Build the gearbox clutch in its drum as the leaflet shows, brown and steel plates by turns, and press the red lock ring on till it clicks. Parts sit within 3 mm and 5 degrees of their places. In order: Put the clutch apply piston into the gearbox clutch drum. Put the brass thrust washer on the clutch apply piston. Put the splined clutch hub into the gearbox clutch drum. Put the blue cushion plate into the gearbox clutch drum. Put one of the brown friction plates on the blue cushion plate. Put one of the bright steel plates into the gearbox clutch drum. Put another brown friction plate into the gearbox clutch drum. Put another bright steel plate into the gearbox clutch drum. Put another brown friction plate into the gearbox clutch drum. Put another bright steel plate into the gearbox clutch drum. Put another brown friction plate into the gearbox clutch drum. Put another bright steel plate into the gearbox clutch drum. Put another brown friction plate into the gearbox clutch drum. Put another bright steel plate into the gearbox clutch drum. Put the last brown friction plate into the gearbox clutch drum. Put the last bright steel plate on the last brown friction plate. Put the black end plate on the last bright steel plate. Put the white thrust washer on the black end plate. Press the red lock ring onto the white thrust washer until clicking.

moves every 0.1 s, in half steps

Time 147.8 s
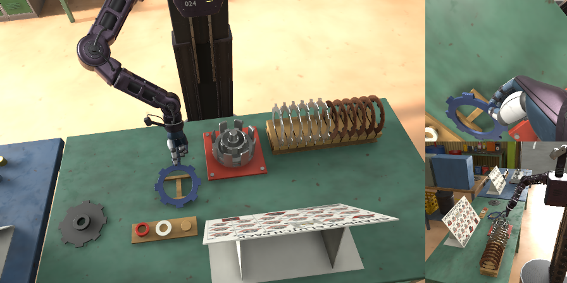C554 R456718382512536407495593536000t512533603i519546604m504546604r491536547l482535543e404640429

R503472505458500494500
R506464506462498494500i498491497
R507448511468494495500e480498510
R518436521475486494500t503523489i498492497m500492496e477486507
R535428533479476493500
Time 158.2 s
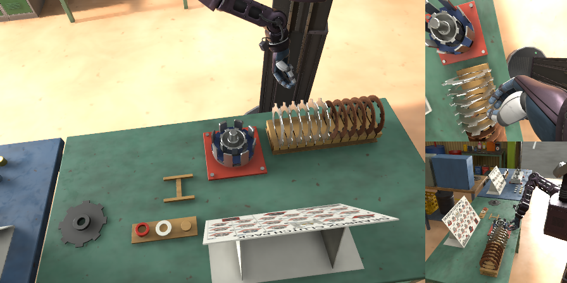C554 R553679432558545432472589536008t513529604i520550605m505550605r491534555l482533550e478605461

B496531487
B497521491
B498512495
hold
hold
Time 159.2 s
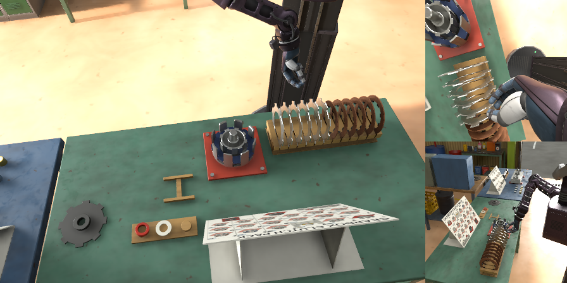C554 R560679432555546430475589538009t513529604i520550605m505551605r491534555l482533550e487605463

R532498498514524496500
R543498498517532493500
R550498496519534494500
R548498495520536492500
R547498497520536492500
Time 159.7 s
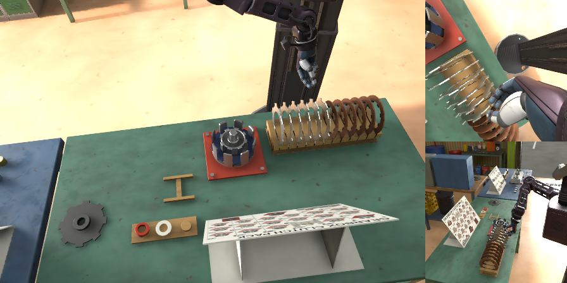C554 R569679431538554425492583556011t513528604i520551605m505551605r491534555l482533550e497607455

R547498497520536492500
R548496495519536494500
R548496495519536494500
R548498495520534492500
R548498495520534492500
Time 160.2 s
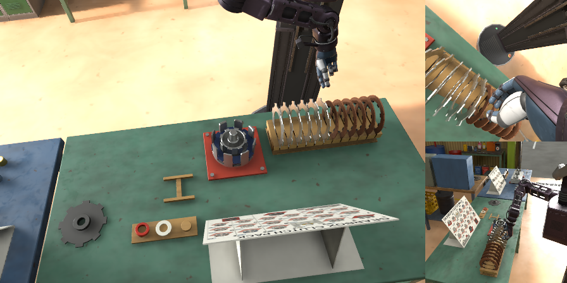C554 R580679430519565426516572568011t513528604i520551605m505551605r491534555l482533550e508609449

R549496493520536492500
R549496493519536494500
R547498493519534494500
R546498495518534491500
R546498495518536491500
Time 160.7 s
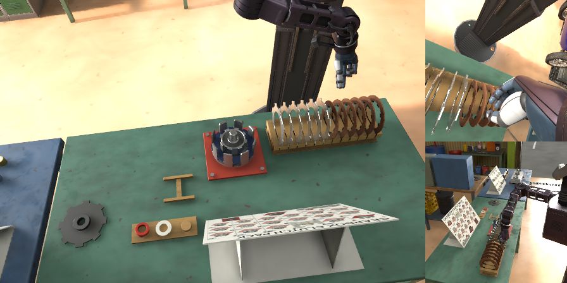C554 R590678428502576435541559570011t513528604i520551605m505551605r491534555l482533550e519612444

R546496495520536492500
R547496493520536492500
R547498493520536492500
R547498493520536492500
R547498493520534492500
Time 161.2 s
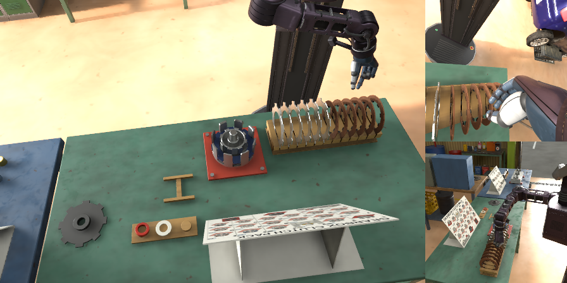C554 R601678426489586451566543562011t513528604i520551605m505551605r491534555l482533550e528616442

R544498494517534493500
R544496494517536493500
R544498494518536491500
R545498492520536492500e534530501
R545498492520536492500
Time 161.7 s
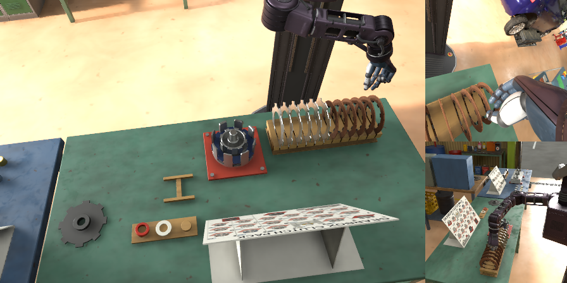C554 R611678425482594470584530545011t513528604i520551605m505551605r491534555l482533550e537621442

R545498492520536492500
R543498491517534493500
R542498493517534493500
R542498493518536491500
R541502493518534491500
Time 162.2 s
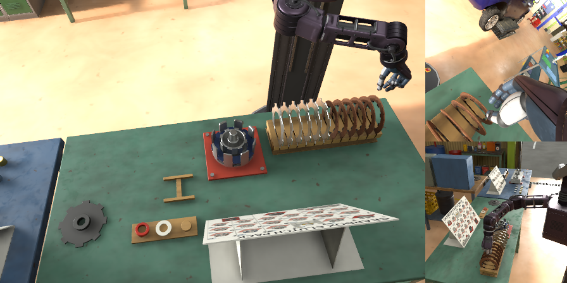C554 R622678423483598491596519521011t513528604i520551605m505551605r491534555l482533550e545625442

R529514495513526494500
R520526498508514496500
R508522501503506499500
hold
hold
hold
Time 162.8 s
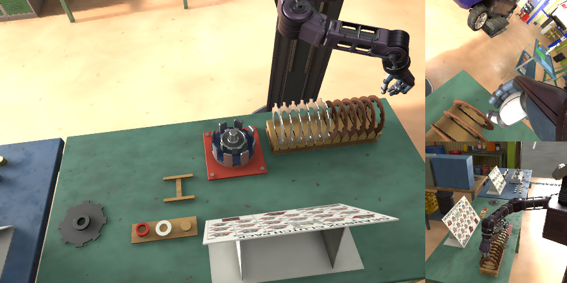C554 R625682423484599498598516513011t513528604i520551605m505551605r491534555l482533550e549629443

hold
hold
R499500502
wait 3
R498514499
R497530497
R497542497
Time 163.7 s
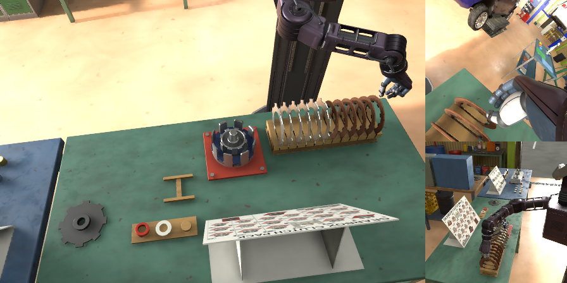C554 R624685422484599498598516513011t513528604i520551605m505551605r491534555l482533550e549630444

R498544499
R499538502e503532510
R501526503t500503500i500496500m500495500e503528510
R501514503
Rm500495500
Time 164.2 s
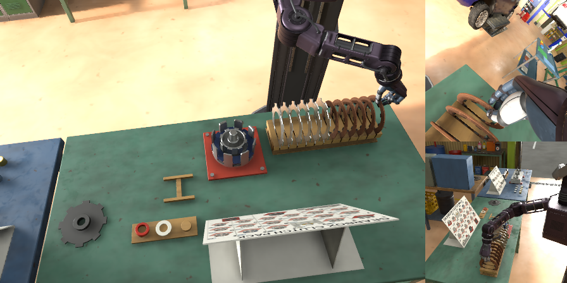C554 R624692422484599498598516513005t513530604i520548605m505547605r491534555l482533550e550637446

Rt500503501i500496501m500495500
Ri500496500m500495500
Rt500504500i500495500
Rt500505498i499497499m500498499
Rt501512495i498495498m499496497r500500498l501500498
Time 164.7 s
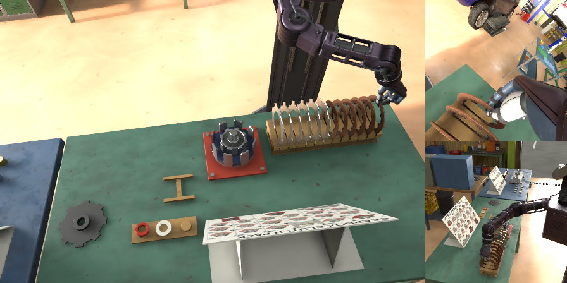C554 R624692422484599498598516513000t513531605i520544606m505544606r491534555l482533550e550637446

Rt502519492i497493496m499492495
Rt502519492i498492496m499491495r500500498
Ri498491496r500500498l501500498
Rr500500498
R501486503r500500498l501500498
R501464503m500491495r500500498l500500498
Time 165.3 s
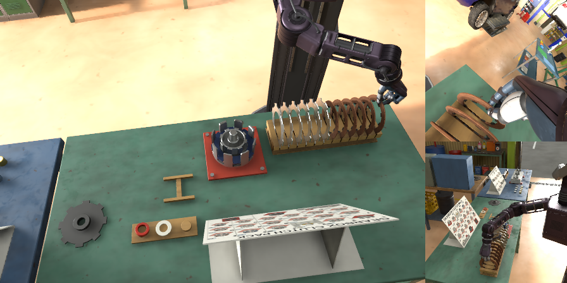C554 R624691422484599498598516513000t513533604i520543605m505543605r491534551l483533546e549636446

R500430500
R500400500r500500498l500500498
R501380503e491424482
R501372503e493400483
R497376501r500501498l500501499e494390487
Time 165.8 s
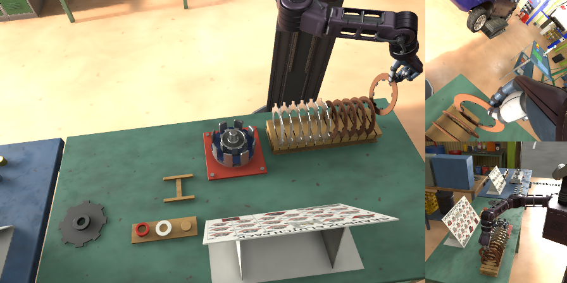C554 R624665422484599497598516513000t513533604i520543605m507543605r492534549l482533544e547621442

R491388501501496504500
R474416502499490510500e496416501
R451454500495480520500e489438502
R431486498491474527500e478454503
R422502499492470529500e475462504
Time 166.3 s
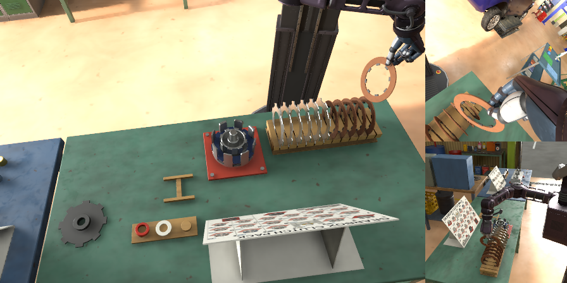C554 R613652421472596490592530525000t513533604i520543605m507543605r492535548l482534544e544603442

R420504498490470530500e477460505
R420506500490470530500
R422506501488470530500
R422508501488468530500i498492497m497490495r500501499l500501499e472468507
R422508501484468528500e474446514
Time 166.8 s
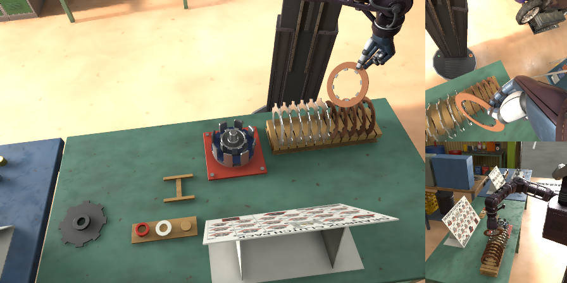C554 R593653420455584471573554543000t513533604i519544605m505543605r492535547l482534543e537596443

R420510500483470526500e475436519
R419512502481470525500m500492495r500501500e475436523
R419514502481470525500e473448523
R419516502479470525500e466466518
R420518500478470522500e461478516
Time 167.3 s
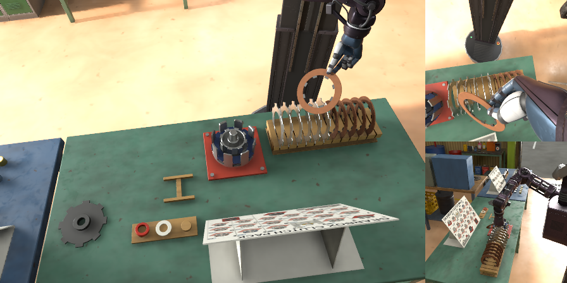C554 R572656419449567446547574548000t513533604i519544605m506543605r492536547l482535543e530582448

R418522500478470522500e451492513
R418528500477470519500
R416532499475470519500
R415536501473470516500
R417538502473470516500
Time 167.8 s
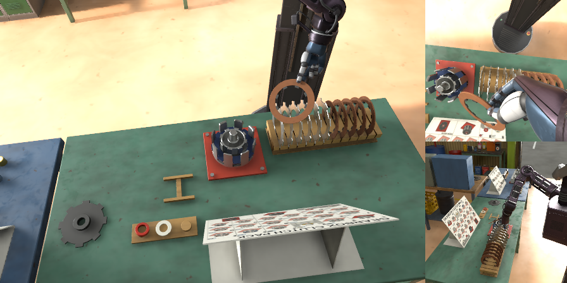C554 R551664418458546422523589540000t513533604i519544605m506543605r492536547l482535543e517582451

R417540502472470514500
R418542500472468514500m498490495
R418542500471468511500e411558527
R416542499470468509500e390580545
R414542498468470506500e378592566
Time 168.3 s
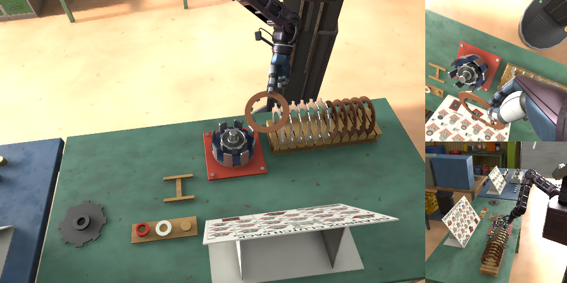C554 R531673416478522405506598521000t513532604i519543605m507543605r492536547l482535543e497594458

R414542498468470506500e379596590
R417542497466470506500e388592608
R415542496466470506500
R413540496467468504500
R419546496470470502500e441584626
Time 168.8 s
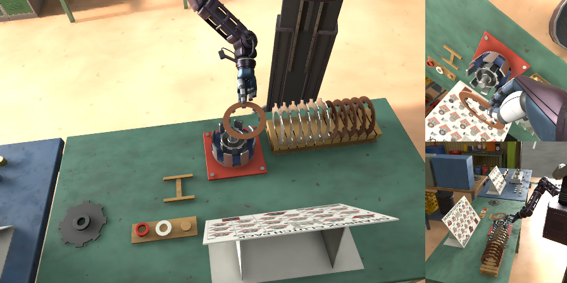C554 R511683415503495400502600495000t513532604i519543605m507543605r492536547l482535543e473613481

R429558497474474502500e461592609
R442568502482482504500i499493497m497490494e484580571
R470570500490490503500e504562525
R492556499
R501530498
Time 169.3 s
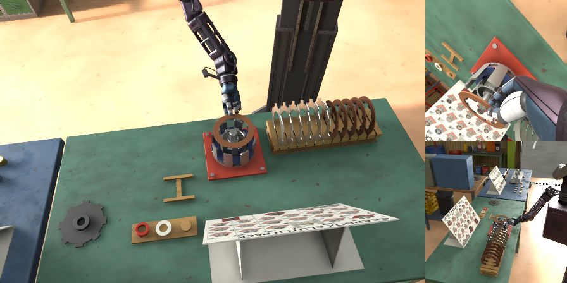C554 R502698415514485402502599485000t513532604i520543605m507543605r492536547l482535543e470631495

Rt501519492i498494498
hold
R502498501
hold
hold
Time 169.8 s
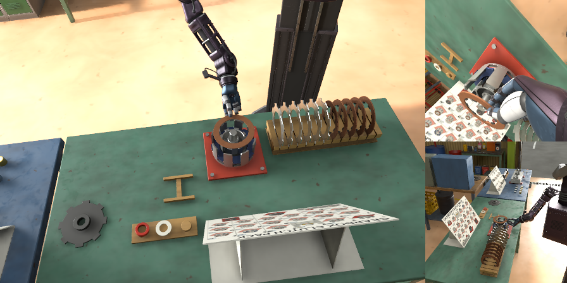C554 R502698415514485402502599485000t513532604i520544606m507543605r492536547l482535543e470632495

R503498499
R503498497
hold
hold
R504498501
hold
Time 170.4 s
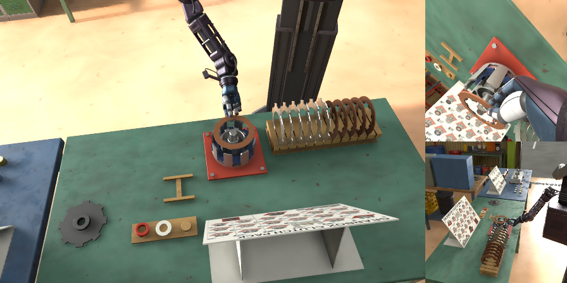C554 R502698415514485402502599485000t513532604i520544606m507543605r492536547l482535543e470632494

hold
R502500501
R501504503503502503500
R501510504506502506500
R503512505508504509500
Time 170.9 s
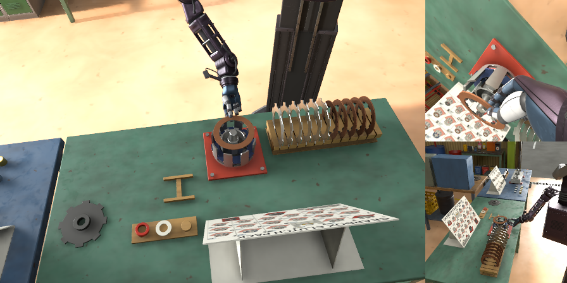C554 R502699415513487402500599487000t513532604i520544606m507543605r492536547l482535543e470632494

R503518503506502506500
R504522501505502504500
R502526501
R502526501502500501500
R502528501504500501500
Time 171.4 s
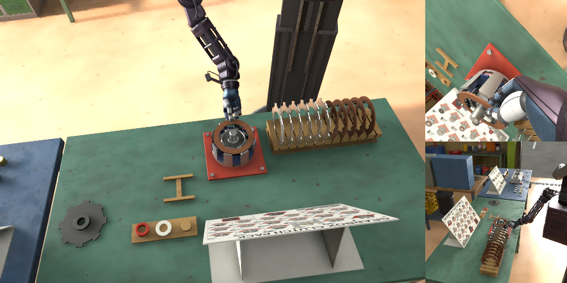C554 R502705415512491401496600491000t513532604i520543606m507543605r492536547l482535543e472634491

R502526501506500500500
R500520500515502501500
R502512501524502504500e499486489
R502506501530500504500e498476487
R502504501532500505500
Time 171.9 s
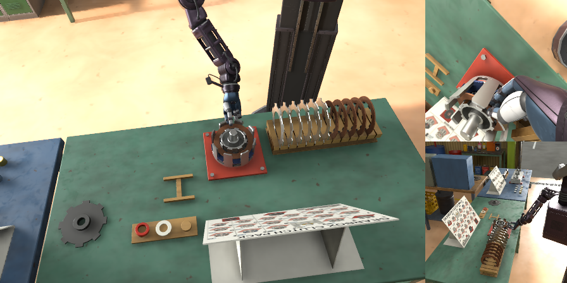C554 R502710415512506401495600506000t513532604i520543606m507543605r492536547l482535543e473633489

R503502499527500503500e503476480
R503502499520502503500
hold
R502500501504500501500
hold
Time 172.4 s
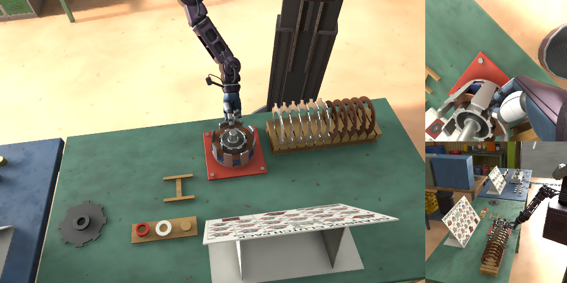C554 R502711415511521403493598520000t513532604i520544606m507542605r492536547l482535543e473629485

hold
R501500503t501514495i499495498m497492496
Rt500505499i500498500m499498499e496506511
Rt500499500i500501500m501501500
R501500503t500497500i500503500m502503500
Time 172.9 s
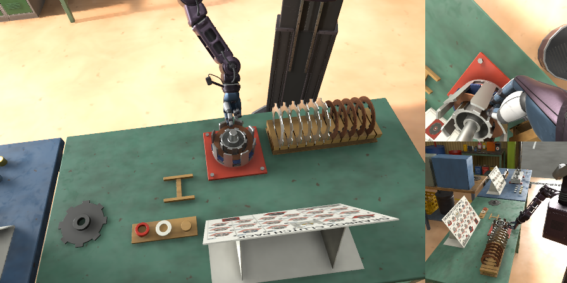C554 R502711416511521403493598520000t513530605i520544606m506543605r492536547l482535543e473629486

R502500507i500505500m501504499
R499500515i500506501m501504500
R497500527i501506500e488506528
R497496533502500501500t500501499i501505500m501504501e487504532
R500482532508500501500t500502500i500505499m501504501r500500501l500500501e485482526
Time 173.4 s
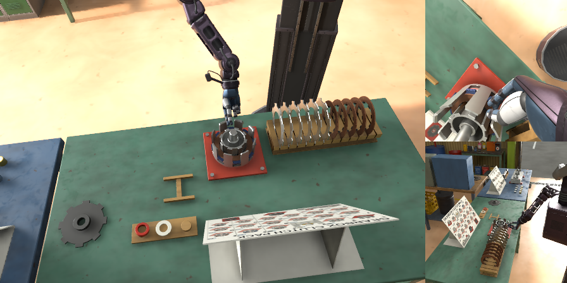C554 R501711421511522403493597521004t513529604i520546607m508547605r492536547l482535543e471630490

R499466527516500501500t500501500i500504499m499503500r500498503l500499503e485464518
R498448518526502505500r500498505l501498503e486446510
R500440513532502505500i501501499m498500500r500499504l500499503e490442503
R501446509528502503500r500500502e492450504
R504462508522500503500t499500500r500500502l500500501e498468499
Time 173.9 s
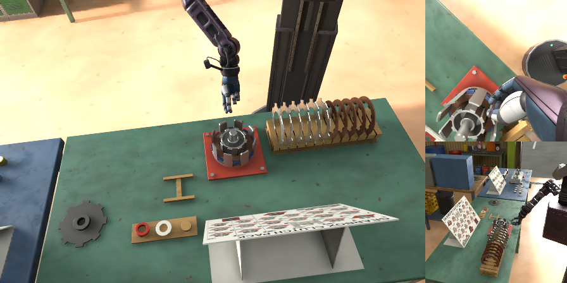C554 R501700425509542410491591541006t513530604i520549605m506549605r492534552l481533546e468619493

R503480503512500502500l500500501
R502490501r500500502
Rr500500502l500500501
Rr500500502l501499503
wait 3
R502500501
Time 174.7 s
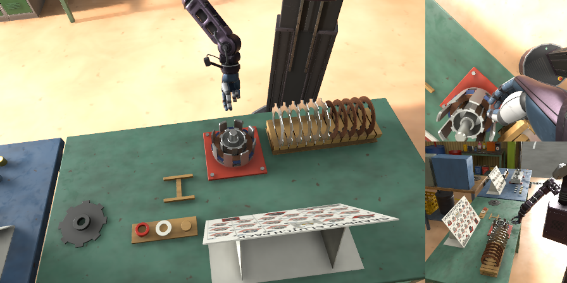C554 R501698426509545411490589544006t512530604i520549605m506549605r492534555l482532550e468616493

hold
R501500503
hold
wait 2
R510496497505506497500t500498500i500502500m500502500
R516492495509512492500e504498489
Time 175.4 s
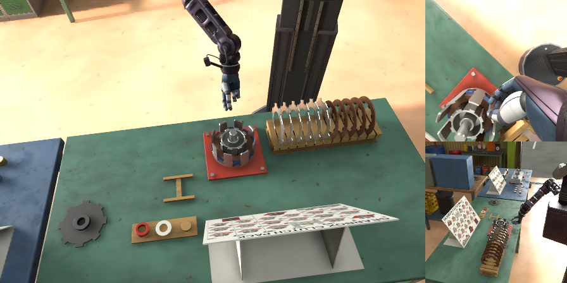C554 R501698426508546412491589545007t512530604i520549605m506549605r492534555l482532550e468616492

R526486492515518486500t500498500e504500487
R530484491520524484500e508508482
R534482488523528482500e511504474
R535482489523530481500e512496470
R535482489523528481500e517488463
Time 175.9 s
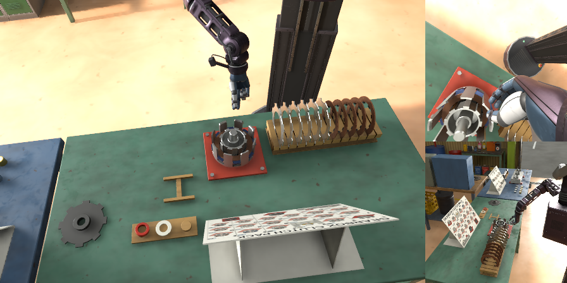C554 R507695424498559420514580559010t512528604i520551605m506551605r492534555l482532550e470617487

R535482489523528481500
R534480486523528482500
R534480488523530482500
R534482488523530482500
R534482488522530480500
